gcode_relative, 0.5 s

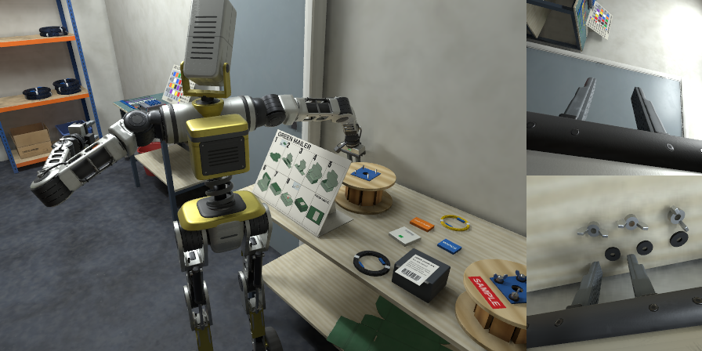R 272 -735 830, 8 -23 -97, 95 31 0, 35. L 419 394 1129, 91 -41 0, 0 0 100, 50. Base. Camera -1119 223 1620, 84 -29 -46, -34 -94 -2

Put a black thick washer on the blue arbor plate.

T1 G91 G1 X0.2 Y-0.9 Z-14.2 A0.0 B0.2 C0.0 S29.7
